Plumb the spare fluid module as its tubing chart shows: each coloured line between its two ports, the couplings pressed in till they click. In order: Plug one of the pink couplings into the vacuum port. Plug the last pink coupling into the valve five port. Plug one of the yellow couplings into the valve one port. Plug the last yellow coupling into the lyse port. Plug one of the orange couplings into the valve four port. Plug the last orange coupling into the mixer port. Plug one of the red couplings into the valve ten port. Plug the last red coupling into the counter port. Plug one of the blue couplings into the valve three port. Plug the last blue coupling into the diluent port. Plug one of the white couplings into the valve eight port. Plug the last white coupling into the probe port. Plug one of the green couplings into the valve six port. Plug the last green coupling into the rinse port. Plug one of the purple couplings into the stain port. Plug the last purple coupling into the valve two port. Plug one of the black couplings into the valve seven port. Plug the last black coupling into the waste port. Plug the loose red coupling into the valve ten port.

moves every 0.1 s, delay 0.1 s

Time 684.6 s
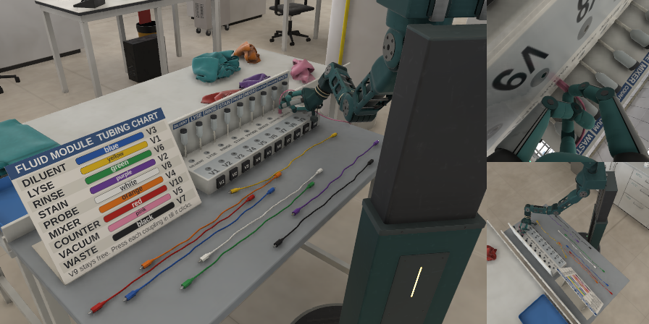C533 R539667605410538522461408502014t500529607i509505648m495503647e589632527

Rt500500498i509505498m491505499
Ri507504501m491505502
Ri501501504m496502504
Ri496498503m500500504
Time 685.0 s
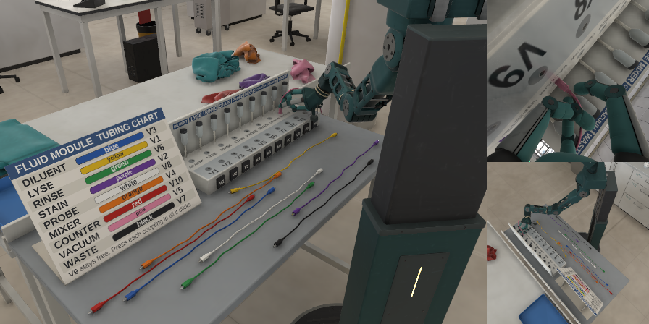C533 R539667606410538523461408501028t500530605i518510646m485508647e589631527

Rt500500501i495497502m502499503
Rt500500502i497498503m502499502
hold
hold
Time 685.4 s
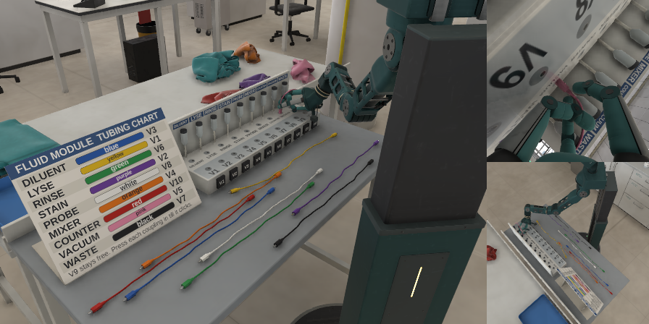C533 R539667606410538523461408501027t500530606i515509650m484509652e589632527

hold
hold
hold
hold
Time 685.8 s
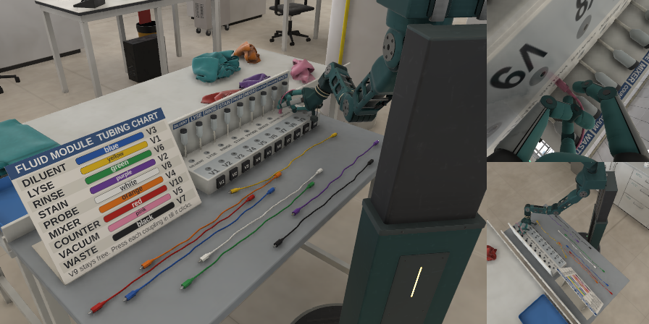C533 R539667606410538522461408502026t500530607i515509653m485509652e589632527

hold
hold
hold
hold
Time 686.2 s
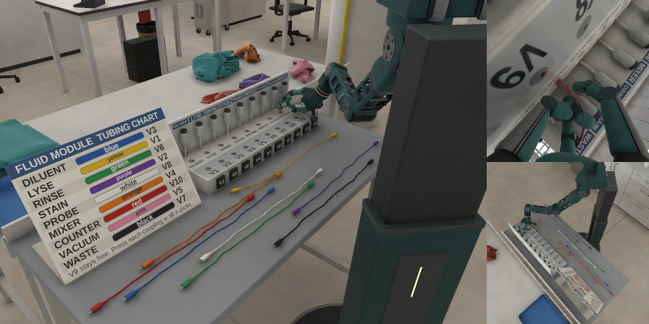C533 R539667605410538522461408501026t500529607i515509653m485509652e589632527

hold
hold
hold
hold
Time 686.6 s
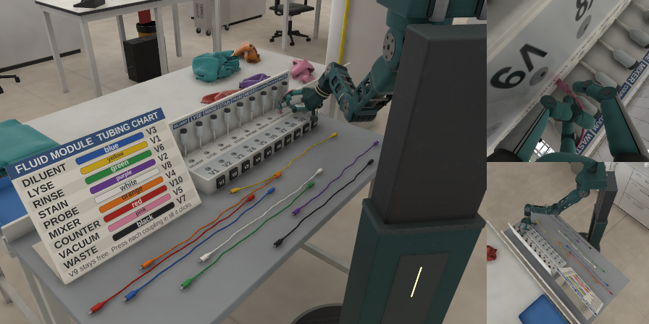C533 R539667605410538522461408501026t500530607i515509653m485509652e589632527

hold
hold
hold
hold
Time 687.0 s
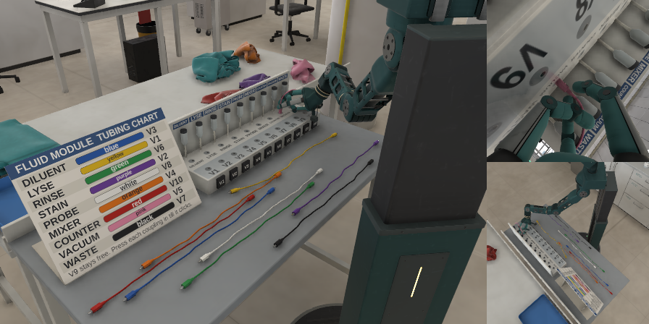C533 R539667605410538522461408501026t500530607i515509653m485509652e589632527

hold
hold
hold
hold
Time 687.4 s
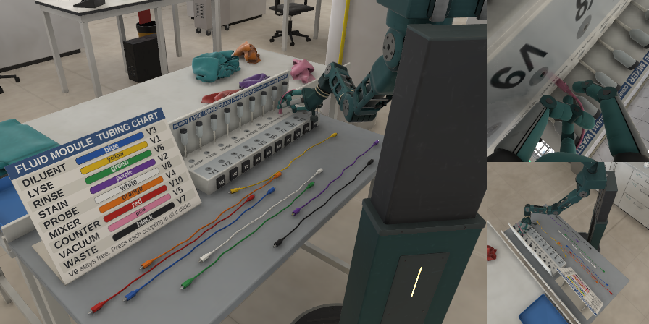C533 R539667606410538522461408501026t500530607i515509653m485509652e589632527

hold
hold
hold
hold
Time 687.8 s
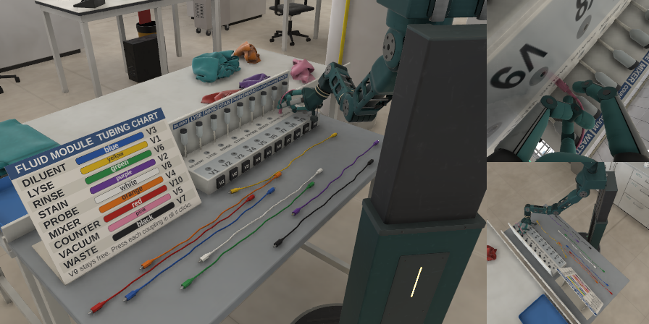C533 R539667605410538522461408501026t500530607i515509653m485509652e589632527

hold
hold
hold
hold
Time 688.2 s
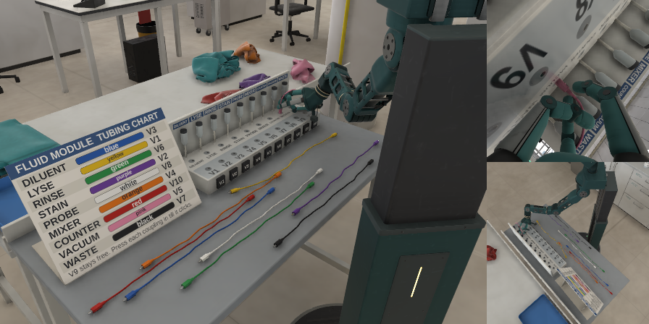C533 R539667605410538522461408501026t500530607i515509653m485509652e589632527

hold
hold
hold
hold
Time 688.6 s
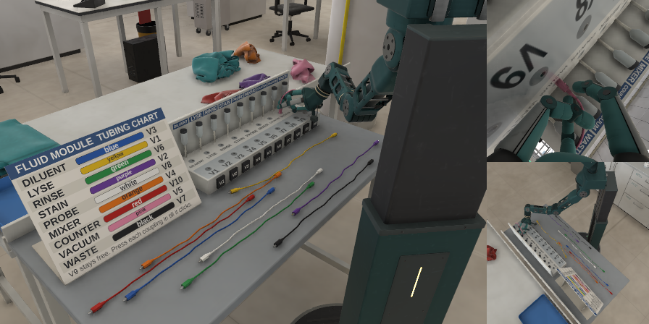C533 R539667605410538522461408501026t500530607i515509653m485509652e589632527

hold
hold
hold
hold
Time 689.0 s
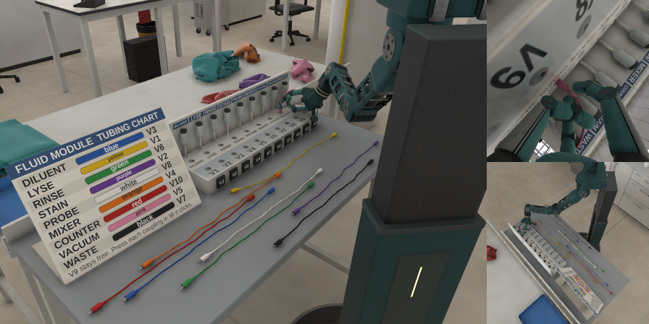C533 R539667605410538522461408501026t500529607i515509653m485509652e589632527

hold
hold
hold
hold
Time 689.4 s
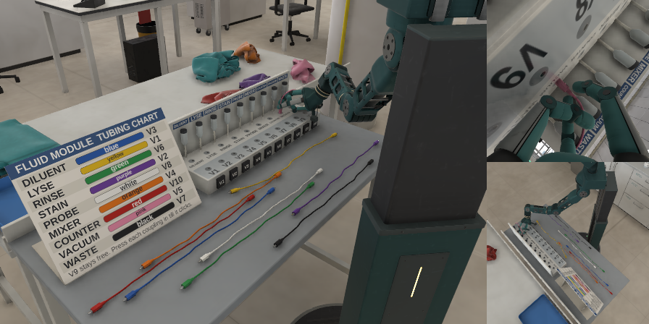C533 R539667605410538522461408501026t500530607i515509653m485509652e589632527

hold
hold
hold
hold
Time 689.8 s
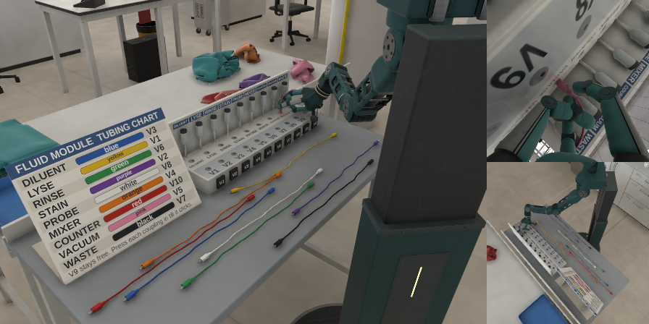C533 R539667605410538522461408501026t500530607i515509653m485509652e589632527

hold
hold
hold
hold
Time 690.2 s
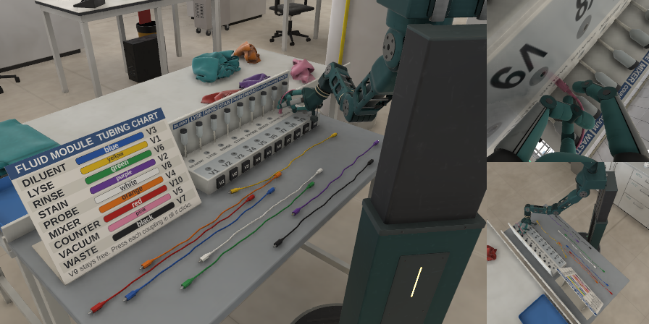C533 R539667605410538522461408501026t500530607i515509653m485509652e589632527

hold
hold
hold
hold
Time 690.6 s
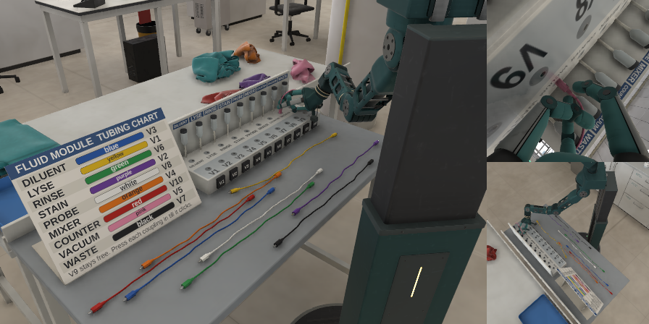C533 R539667605410538522461408501026t500530607i515509653m485509652e589632527

hold
hold
hold
hold
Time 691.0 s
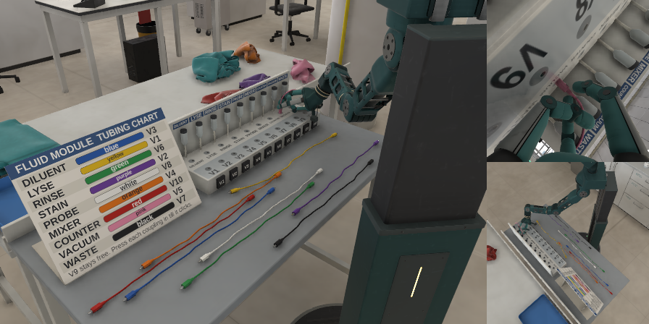C533 R539667605410538522461408501026t500530607i515509653m485509652e589632527

hold
hold
hold
hold
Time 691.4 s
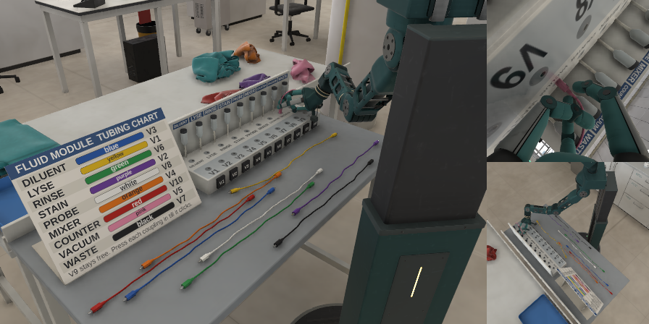C533 R539667605410538522461408501026t500530607i515509653m485509652e589632527

hold
hold
hold
hold
